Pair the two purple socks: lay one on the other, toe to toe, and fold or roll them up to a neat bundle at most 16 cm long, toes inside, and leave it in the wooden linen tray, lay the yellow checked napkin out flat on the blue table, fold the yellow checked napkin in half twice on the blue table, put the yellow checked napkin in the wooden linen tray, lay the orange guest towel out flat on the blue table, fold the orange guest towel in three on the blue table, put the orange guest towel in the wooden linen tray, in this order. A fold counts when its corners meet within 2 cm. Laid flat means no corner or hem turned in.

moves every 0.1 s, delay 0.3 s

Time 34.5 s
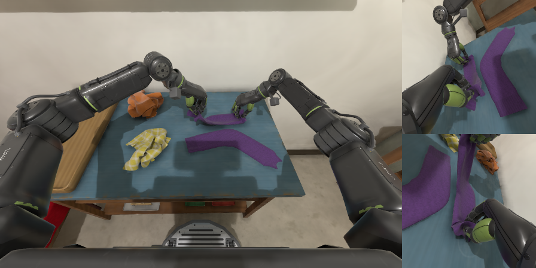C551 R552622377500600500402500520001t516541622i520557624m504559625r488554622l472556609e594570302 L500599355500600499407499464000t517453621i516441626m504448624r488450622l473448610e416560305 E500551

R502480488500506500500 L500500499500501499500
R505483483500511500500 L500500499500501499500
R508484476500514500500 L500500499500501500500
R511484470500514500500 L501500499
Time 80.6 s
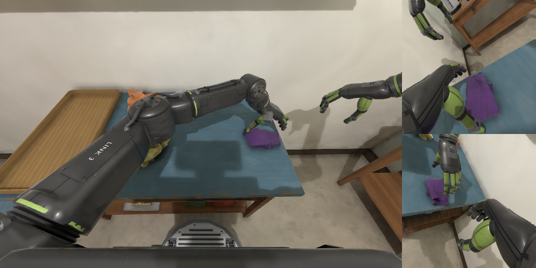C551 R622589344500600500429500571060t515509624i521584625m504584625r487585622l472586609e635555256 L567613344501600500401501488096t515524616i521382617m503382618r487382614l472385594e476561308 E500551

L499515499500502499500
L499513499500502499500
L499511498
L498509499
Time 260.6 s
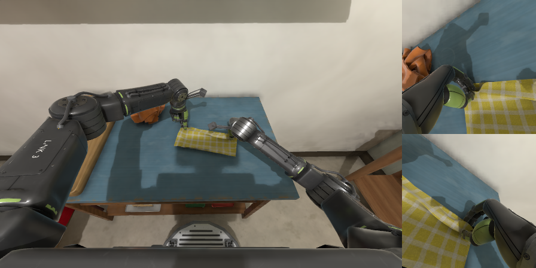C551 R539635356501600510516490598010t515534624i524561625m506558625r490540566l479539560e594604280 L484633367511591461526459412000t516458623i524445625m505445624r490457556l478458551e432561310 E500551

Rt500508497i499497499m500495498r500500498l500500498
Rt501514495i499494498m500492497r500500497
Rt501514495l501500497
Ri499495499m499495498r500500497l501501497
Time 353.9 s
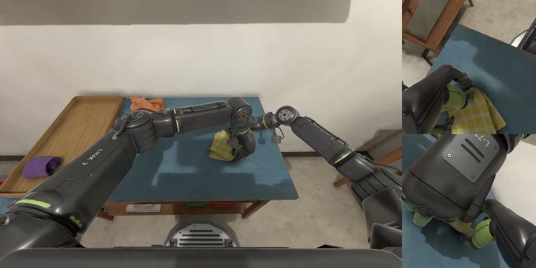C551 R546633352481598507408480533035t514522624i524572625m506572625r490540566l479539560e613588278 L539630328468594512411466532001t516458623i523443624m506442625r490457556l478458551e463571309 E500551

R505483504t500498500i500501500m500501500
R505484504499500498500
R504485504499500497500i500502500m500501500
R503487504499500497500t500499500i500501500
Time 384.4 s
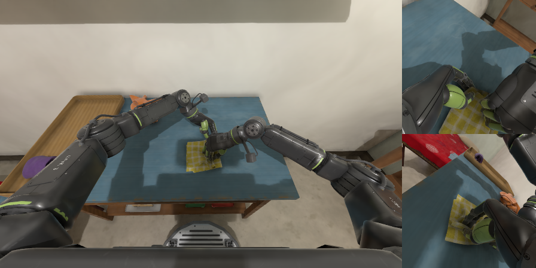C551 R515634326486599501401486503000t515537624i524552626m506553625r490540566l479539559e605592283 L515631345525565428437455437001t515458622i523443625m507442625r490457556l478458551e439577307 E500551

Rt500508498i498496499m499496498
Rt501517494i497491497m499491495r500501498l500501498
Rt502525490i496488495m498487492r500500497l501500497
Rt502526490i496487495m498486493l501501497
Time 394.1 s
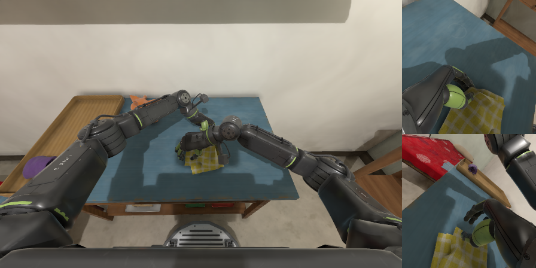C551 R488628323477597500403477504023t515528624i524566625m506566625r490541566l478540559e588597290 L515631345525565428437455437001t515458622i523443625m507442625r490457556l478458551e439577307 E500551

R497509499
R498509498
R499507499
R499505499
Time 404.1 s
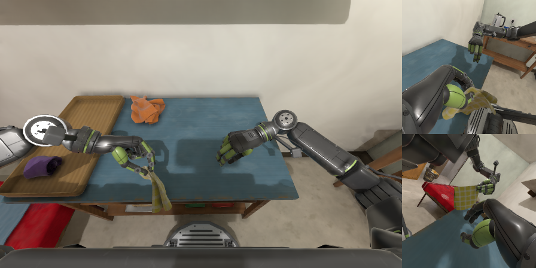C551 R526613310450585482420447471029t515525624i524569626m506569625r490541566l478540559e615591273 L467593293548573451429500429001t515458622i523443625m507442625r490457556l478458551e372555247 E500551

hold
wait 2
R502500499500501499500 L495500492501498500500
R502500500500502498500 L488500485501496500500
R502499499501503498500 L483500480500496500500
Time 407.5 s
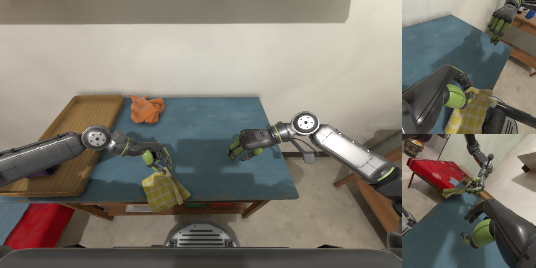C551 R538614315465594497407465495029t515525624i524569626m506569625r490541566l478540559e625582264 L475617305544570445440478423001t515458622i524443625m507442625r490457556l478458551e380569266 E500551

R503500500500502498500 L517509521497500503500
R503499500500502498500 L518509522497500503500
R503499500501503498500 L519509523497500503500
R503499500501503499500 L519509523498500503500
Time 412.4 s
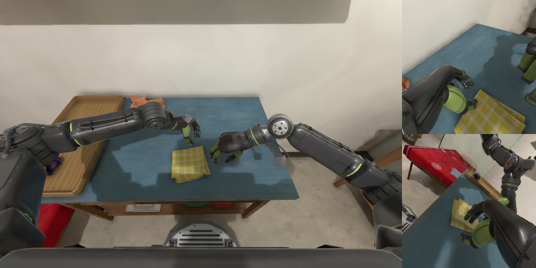C551 R519619315475597498403475494029t515525624i524569626m506569625r490541566l478540559e615588276 L493620340526596489468498405033t515477624i524429626m506429625r490460566l479461559e402571293 E500551

R478503497500496500500 L478500495511491508500i500499500
R480503498500497500500 L481500496510491508500
R482503498500497500500 L483500496510491508500t501501500m500499500
R485501498500496500500 L486500496511492508500
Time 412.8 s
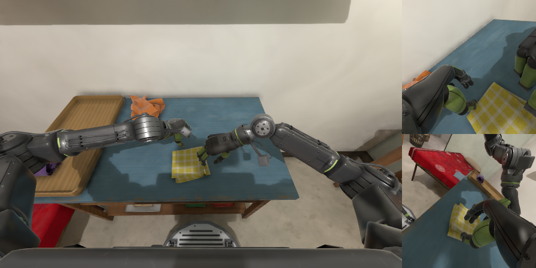C551 R510621314476597497404476489029t515525624i524569626m506569625r490541566l478540559e607591282 L485621339517598505480509402034t514477624i524429626m507428625r490460566l479461559e398572289 E500551

R488501498500496500500 L489500497510492507500
L495499498506495504500e504503503
R498499499 L499499498502498502500
R500499499501500500500 L500499499
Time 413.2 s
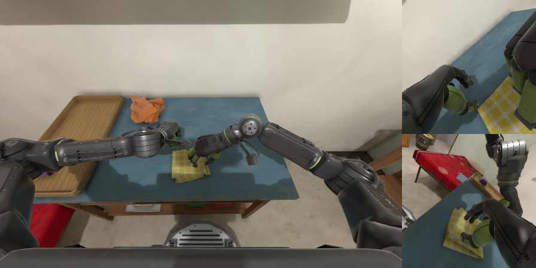C551 R504622313476597495404476484029t515525624i524569626m506569625r490541566l478540559e601593285 L478621338504597522491522403035t515478624i524428626m507428625r490460566l479461559e398575287 E500551

hold
hold
R501499499
hold
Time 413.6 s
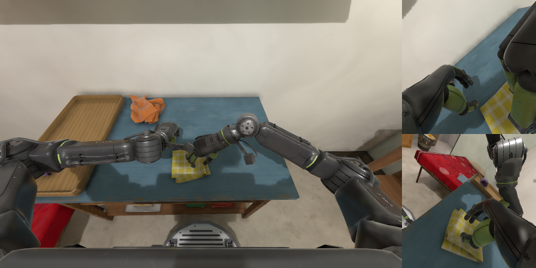C551 R503622313476597496404476483029t515525624i524569626m506569625r490541566l478540559e601593286 L477621338502597524492524403036t515478624i524428626m507428625r490460566l479461559e398575288 E500551

R500499499 L501499500501503500500m500501500
R499501499 L501501501501509500500
R498502498500501500500t500501500i500499500m500499500 L501502502501513500500t500499500i500501500
R497503498 L501502503501514499500
R497503498500501500500t500503500i500498500m500498500 L502503503501514499500t500496499i500502499m500502499
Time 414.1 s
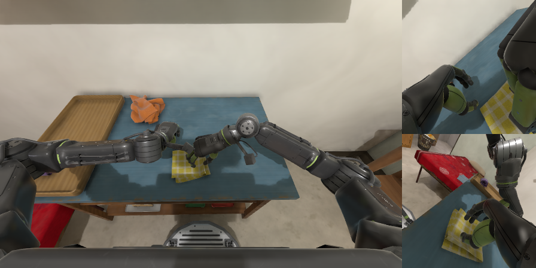C551 R503622313476597496404476483029t515525624i524569626m506569625r490541566l478540559e601593286 L477621339504597524486524404035t515478624i524428626m507428625r490460566l479461559e397574287 E500551

R497503498500501500500t500501500i500499500m500499500 L502504504501514499500t500499500i500501500m500501500
R497503498500501500500t500503500i500498500m500498500 L503504504501514499500t500498500i500502500m500501500
R497504498500501500500t499500500i500499500m500499500 L502504503501514499500t500494499i500503499m500503499r500500498l500500499e494491497
R498505498t500501500 L502504502501514500500t500498500i500501500m500501500r500500499l501500500
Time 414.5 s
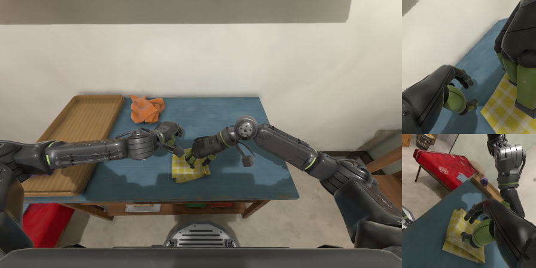C551 R502624313476597496404476485026t515527624i524567626m506568625r490541566l478540559e600594285 L478623341509597524467526409031t515476624i524430625m507430625r490460566l479461559e393572284 E500551

R499505498500501500500 L502505502501514500500t500501500r500500501l500500501
R500505499 L502506500501510499500r500500501
R500507499e501499498 L501508499501505499500
R501508499 L501509497
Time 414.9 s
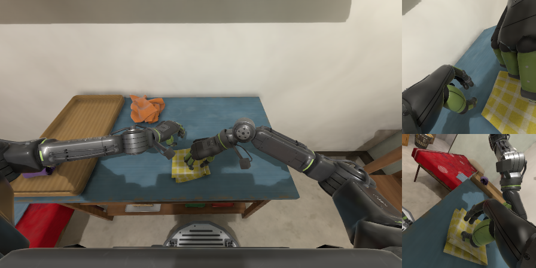C551 R501626312476597496404476486024t515528624i524567626m506567625r490541566l478540559e600595285 L480625342515596523448527419028t515473624i524431625m507431625r490460565l479461559e390568283 E500551

R502508499 L501509497500500500500
R503507499 L502508496
R504503500 L502504496
R506501500 L501502494
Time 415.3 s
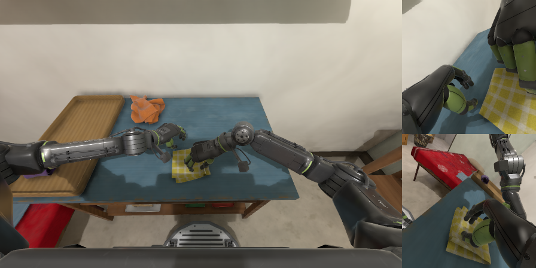C551 R501630312476597496404476487024t515528624i524567626m506567625r490541566l478540559e600596284 L480630341516596522445528421030t515475624i524431625m507431625r490460566l478461560e390570282 E500551

R506501500 L501501493
R506502501 L502501494
R506503501 L502502494
R506503501 L502503494
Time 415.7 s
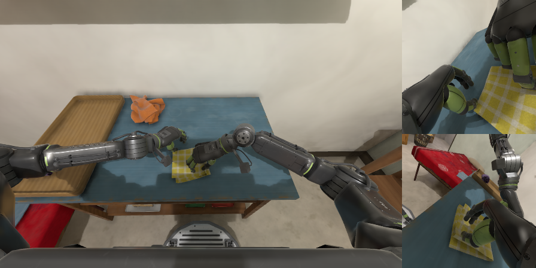C551 R503631313476597496404476486024t515528624i524567626m506567625r490541566l478540559e601596283 L480632339516596522445528421030t515475624i524431625m507431625r490460566l478461560e390572281 E500551

R505503500 L501503494
R504502500 L501502495
R503502500 L501502496
R503501500 L501501496
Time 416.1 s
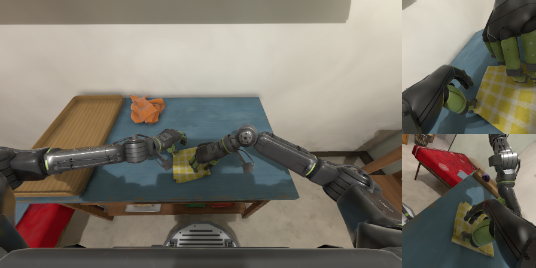C551 R505633313476597496404476487024t515528624i524567626m506567625r490541566l478540559e602596282 L481633337516596522445528421030t515475624i524431625m507431625r490460566l478461560e390574280 E500551

R503501500 L501501496
hold
hold
R501497500 L500496500
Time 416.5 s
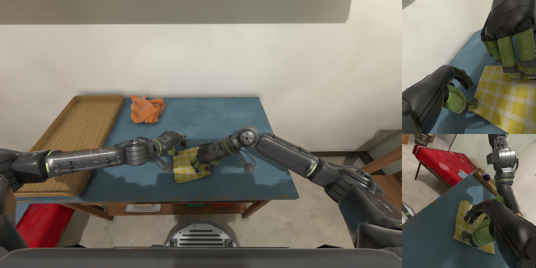C551 R506634314476597496404476487024t515528624i524567626m506567625r490541566l478540559e603596281 L481634336516596522445528421030t515475624i524431625m507431625r490460566l478461560e390575280 E500551

R501493500 L499492500
R502487499 L498487500
R503484499 L498484501
R503483499 L498483502
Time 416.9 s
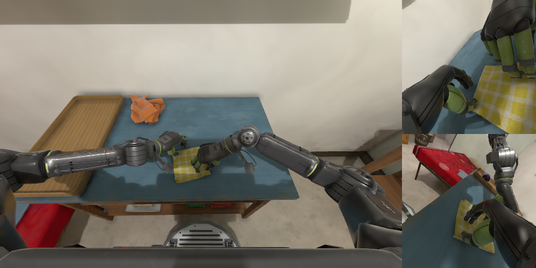C551 R507633314476597496404476487024t515528624i524567626m506567625r490541566l478540559e603596281 L481633336516596522445528421030t515475624i524431625m507431625r490460566l478461560e390574280 E500551

R503483499 L498483503
R502484499 L498484502
R502487500 L498486501
R502491500 L499490500
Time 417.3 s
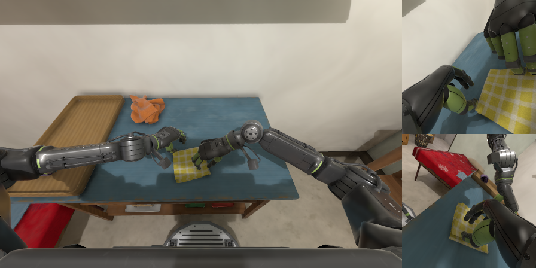C551 R508626314476597496404476486024t515528624i524567626m506567625r490541566l478540559e605593282 L480626337516596522445528421030t515475624i524431625m507431625r490460566l478461560e389570280 E500551

hold
hold
L500499500
hold
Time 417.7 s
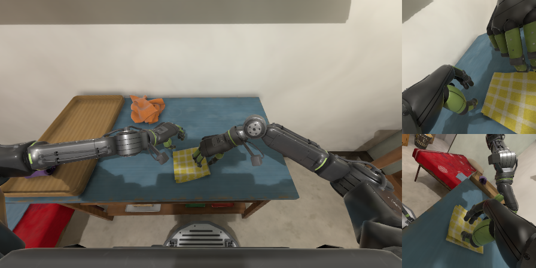C551 R508623314476597496404476487024t515528624i524567626m506567625r490541566l478540559e605592283 L479622337516596522445528421030t515475624i524431625m507431625r490460566l478461560e388568280 E500551

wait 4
R502501498500500502500 L500500493501506500500e496493497
R504502498500500503500 L499501487501512499500
R505503498500499504500 L497501482501514498500t500496499i500502499m500502499r500500499l501500499
R505504498500499504500 L497501478501514498500t500501500i500501500m499500500r500499500l501500500
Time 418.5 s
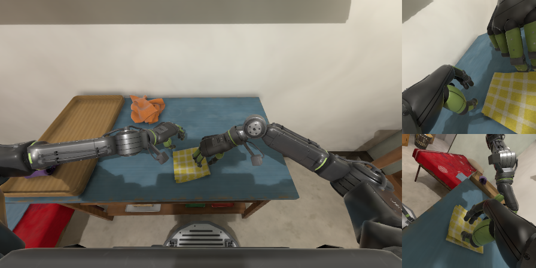C551 R508623314475597496404475486024t515528624i524567626m506567625r490541566l478540559e606592282 L479623336517596522442528423030t515475624i524431625m507431625r490460566l478461560e387567279 E500551

R506504497499499504500 L497501476501514498500t500496500i500502500m500502500r500500499l500500499
R507505497499499503500 L498502474501514498500t500502501i500498501m500499501r500500501l500500501
R506506498500499503500 L498502474501515498500t500495500i500502500m500502500r500500499l500500499
R505506498500499504500 L497503474501515498500t500501500i501500500m500499500r500500501l501500500
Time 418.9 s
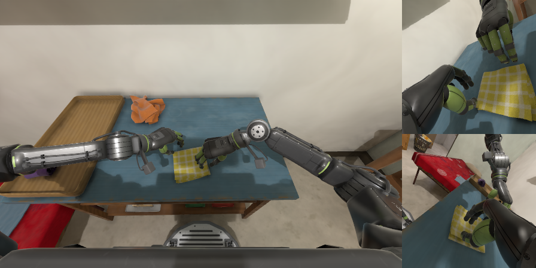C551 R511625313469595495406469485024t515528624i524567626m506567625r490541566l478540559e608594279 L478624327525595519427531439026t515473624i524432625m506432625r490460566l479461559e383563274 E500551

R504505498499499504500 L497503475501514498500i500501500m500501500l501500500
R503505498499499503500 L498503476501514499500t499500500i500501500l500500501
R501505499500500502500 L499503479501514499500t499500500
R500506499500500501500 L499503482500514498500
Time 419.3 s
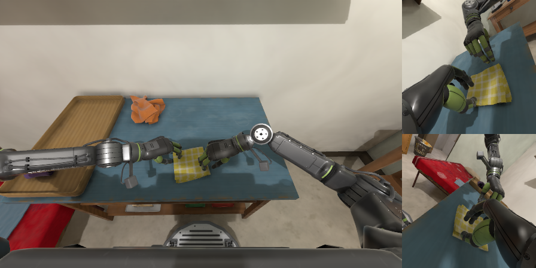C551 R513628313465593494408464484024t515528624i524567626m506567625r490541566l478540559e609595276 L477625316531594515417535457026t515474624i524432625m506432625r490460566l479461560e380557271 E500551

R499506499 L498504487500514498500t501496499i500503499m500503499r500500499l500500499
R498506499 L498505491501513499500t501500500i500501500m500501500e513480518
R498507499 L500507493500509500500i500499500
R498506498 L501510495t500502501
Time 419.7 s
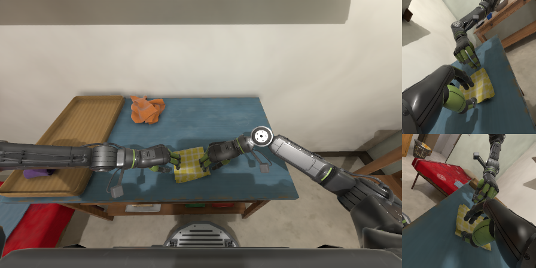C551 R512631313463593493409463484024t515528624i524567626m506567625r490541566l478540559e609597275 L477627309536593510411538473024t515472624i524434625m506433625r490460566l479461560e383545277 E500551

R498504499 L503511497i500499500r500500501
R498505499 L504513498l500500501
R499504499 L504510498
L504507498
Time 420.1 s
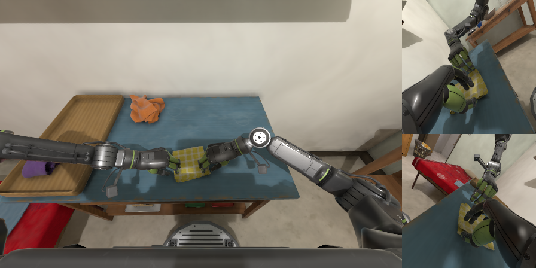C551 R511633313463593494409463484024t515528624i524567626m506567625r490541566l478540559e608598275 L477630307537593507409538481024t515473625i524433625m506434625r490460566l479461559e386544281 E500551

R500500499 L505504497
L506501497
R500499499 L506499497
L507499497
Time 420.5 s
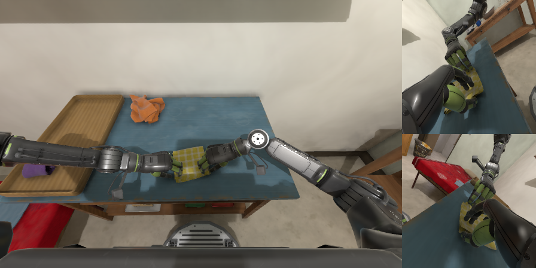C551 R511634312463593493409463484024t515528624i524567626m506567625r490541566l478540559e607598274 L479633307537593507409538480025t515473625i524433625m506434625r490460567l479461560e386549281 E500551

L507499497
L506499497
L505499498
L504499498
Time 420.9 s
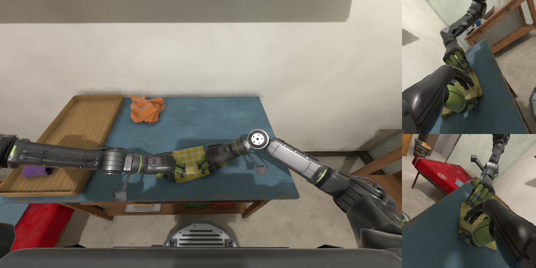C551 R511634312463593493409463484024t515528624i524567626m506567625r490541566l478540559e607598274 L482634306537593507409537480025t515473625i524433625m506434625r490460567l479461560e386551281 E500551

hold
L500498499
R502498499 L498498500
R503496499e503495500 L496497500
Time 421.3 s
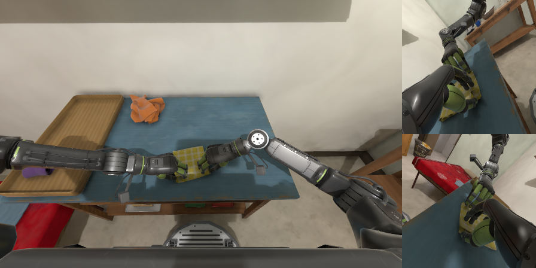C551 R511634312463593493409463484024t515528624i524567626m506567625r490541566l478540559e607598274 L483634305537593507409537480025t515473625i524433625m506434625r490460567l479461560e386553281 E500551

R504495499 L495495501
R505493499 L494494501
R507491500 L495492501
R508489500 L495489502
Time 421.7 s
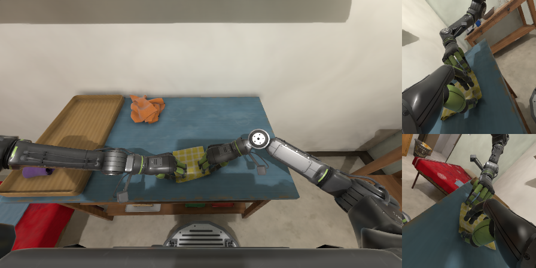C551 R512633312463593493409463484024t515528624i524567626m506567625r490541566l478540559e608597274 L481633306537593507409538481025t515473625i524433625m506434625r490460567l479461560e386551281 E500551

R509487500 L496486503
R509486501 L496484504
R509485501 L496483504
R509485501 L497483504e499485497
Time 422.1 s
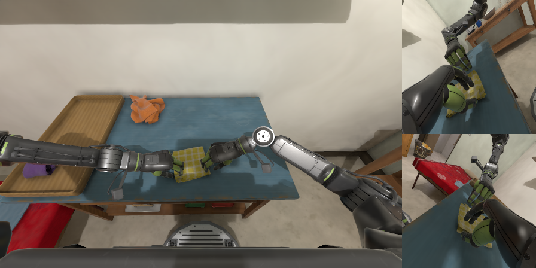C551 R515629312463593494409463484024t515528624i524567626m506567625r490541566l478540559e611595274 L479629307537593507410538480025t515473625i524433625m506434625r490460567l479461560e386545281 E500551

R508487501 L498486503
R506489500 L498489503e497494495
L498494501
R501497499
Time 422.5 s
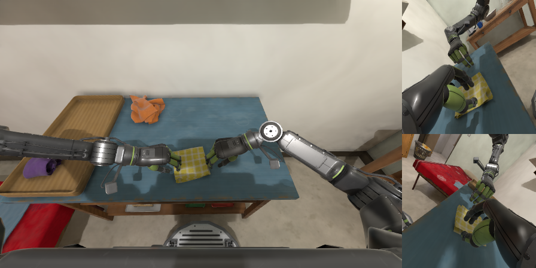C551 R519623313463593494409463484024t515528624i524567626m506567625r490541566l478540559e613592274 L477622309537593507409538481025t515473625i524433625m506434625r490460567l479461560e385539280 E500551

hold
hold
R505497500500504500500t500499500 L502498502500493501500
R510495500500507500500 L503496505498485503500m500499500
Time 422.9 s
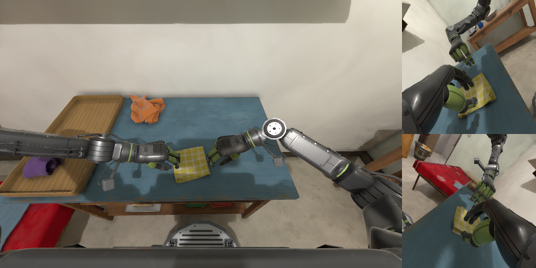C551 R520622313463593494409463484024t515528624i524567626m506567625r490541566l478540559e614592274 L477621309537593507409538480025t515473625i524433625m506434625r490460567l479461560e385538279 E500551

R513493500500508499500 L503496506497482503500
R515493500500509499500t500499500i500501500m500501500 L503496507498483503500t500501500i500499500m500499500
R517492500500509500500 L502496509498483503500
R518491500500509500500t500499500 L502496510498482504500m500499500
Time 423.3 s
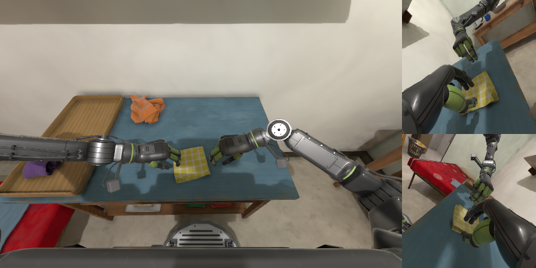C551 R524620314464593497407464493024t515527624i524567626m506567625r490541566l478540559e617589271 L478620312531594511414533461025t515473625i524433625m506433625r490460567l479461560e382543275 E500551

R519491501500509499500 L503496511498482504500
R520490501500508499500t500499500i500501500m500501500 L504495511498483503500t500501500i500499500m500499500
R521490501500508500500 L504495511498483503500
R520490500500508500500 L504496511498482503500t500501500i500499500
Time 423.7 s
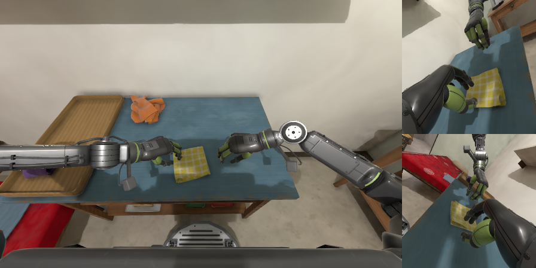C551 R531617315464593501407464505026t515526624i524567626m506568625r490541566l478540559e624584264 L478619316524596515424528441027t515474625i524432625m506432625r490460567l479461560e381552273 E500551

R519490501500509499500 L504496511498482503500
R518491501500509499500t500499500 L504496511498483503500t500501500i500499500m500499500
R517492501500509499500 L503497511498483503500
R514493500500508500500i500501500m500501500 L503498511497483503500t500501500m500499500
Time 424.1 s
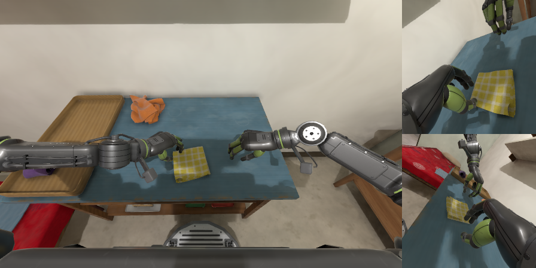C551 R540612316466594506408465518028t515525624i524568626m506568625r490541566l478540559e630577257 L480617322514598516443522420028t515475625i524431625m506431625r490460567l479461560e385556280 E500551

R511494500500508500500 L504501510496482503500
R509494499500508499500 L504503511495482502500t500501500i500499500m500499500e523502523
R505496499500505499500 L504505512494482501500
L504506512494482501500t500501500
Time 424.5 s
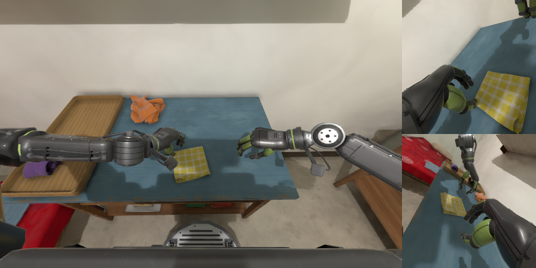C551 R546610316467594510410465528029t515525624i524569626m506569625r490541566l478540559e634571252 L481617327507599514462516409030t515476625i524431625m506430625r490460567l479461560e393559289 E500551

L504509512494482501500
L503510512495482501500t500501500i500499500m500499500
L503511510495482501500
L503512508494482501500t500501500
